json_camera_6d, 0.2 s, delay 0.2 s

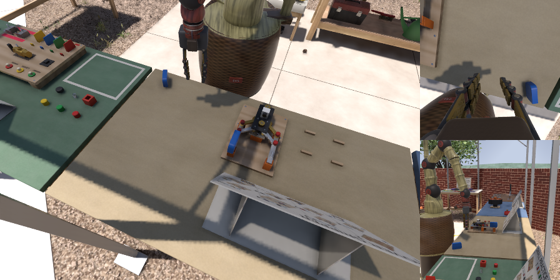R -55 -253 804, -2 56 83, -100 -7 3, 48. Base. Camera 1501, 4 -55 -83
{"arm": {"position": [-0.055, -0.253, 0.804], "rotation": [-0.078, 0.823, -0.562, -0.997, -0.074, 0.030], "gripper": 0.048}, "base": [0.000, 0.000, 0.000]}

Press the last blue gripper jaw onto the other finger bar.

{"arm": {"position": [-0.159, -0.294, 0.853], "rotation": [0.031, 0.832, -0.553, -0.999, 0.005, -0.048], "gripper": 0.048}, "base": [0.000, 0.000, 0.000]}
